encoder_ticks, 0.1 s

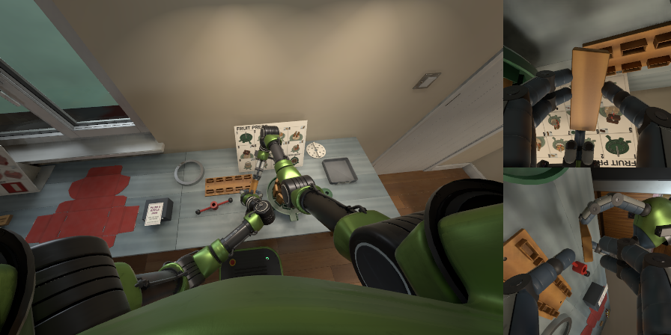R joints -7 32 53 14 -98 -153, 515 -78 160, -77 35 -53, -54 10 84, 26, tips 0 -22 145, 12 21 146, -12 22 146. L joints -56 -3 93 -58 -91 -43, 444 -44 116, 60 -14 -79, 35 93 10, 31, tips 0 24 145, 12 -23 146, -12 -23 146. Torso joints 740. Base. Head -6 59. Camera 102 -8 950, 51 -5 -86, -10 -99 0
1966,2416,2651,2204,935,309,26,0,-22,145,12,21,146,-12,22,146,1412,2014,3101,1393,1015,1562,31,0,24,145,12,-23,146,-12,-23,146,740,0,0,2048,1982,2719

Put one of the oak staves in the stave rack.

1956,2390,2680,2205,936,316,19,0,-19,144,12,19,146,-12,19,146,1412,2014,3102,1393,1015,1562,16,0,9,141,12,-10,143,-12,-10,142,740,0,0,2048,1982,2719
